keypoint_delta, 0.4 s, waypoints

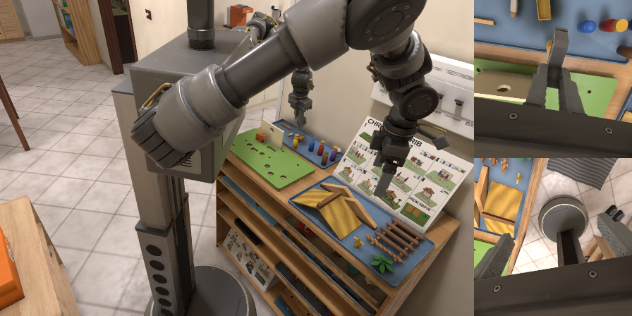R 364 452 556, 0 100 0, -34 0 -94, 110. L 320 681 1252, 11 99 9, 55 2 -83, 15. Base. Camera 862, 2 59 80, 100 -4 0

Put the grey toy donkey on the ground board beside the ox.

R500500500 L442479485466502522511498502 B500500500
